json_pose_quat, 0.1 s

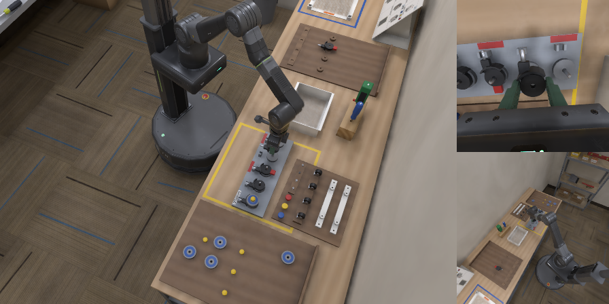R 671 -170 873, 0 0 -100, -28 96 1, 43. Base. Camera 1027 -906 2189, -32 39 -86, 77 64 0
{"arm": {"position": [0.671, -0.170, 0.873], "rotation": [0.002, 0.140, -0.990, -0.003], "gripper": 0.043}, "base": [0.000, 0.000, 0.000]}

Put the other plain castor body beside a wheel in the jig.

{"arm": {"position": [0.673, -0.175, 0.861], "rotation": [0.001, 0.139, -0.990, 0.000], "gripper": 0.030}}
